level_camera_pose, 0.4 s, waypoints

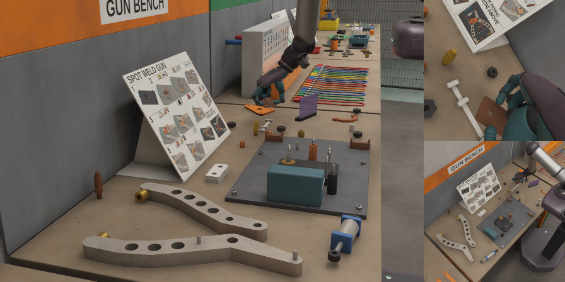R 186 418 1600, -1 99 11, -99 0 -14, 21, tips 17 22 107, 17 71 108, 6 44 65, -10 42 58, -22 41 52. Base. Camera 487, 0 32 95, 100 1 0
R547605650499599511401500486021t500500500i500500500m500500500r500500500l500500500 B500500500

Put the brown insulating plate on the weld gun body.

R554601609499600508400499501006t500502499i501495498m500500501l501500500
